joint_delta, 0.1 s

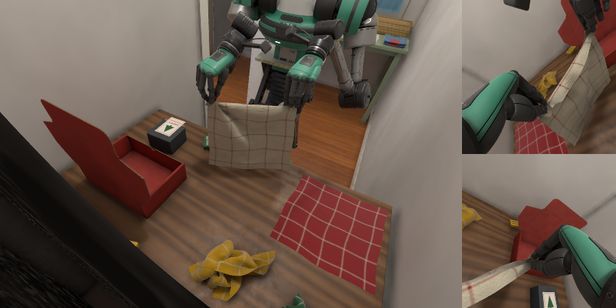R joints 41 0 -33 102 -14 -100 42, 551 -49 327, 20 -5 -98, 94 -25 21, 0, tips 14 37 126, 21 50 126, 3 50 126, -13 47 122, -28 49 109. L joints 19 21 -15 137 13 -99 23, 438 152 329, 21 -1 -98, -97 10 -21, 0, tips 15 -38 126, 21 -51 126, 2 -49 126, -13 -47 122, -28 -49 109. Torso joints 380. Base. Camera 1049 300 694, -62 -34 -70, -51 86 4

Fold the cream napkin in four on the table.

R501500500502500498500500t502517495i499493497m501495497r500500500l500500500 L502500501502501498500500t504461480i498521490m502510494l500500500 B500500500
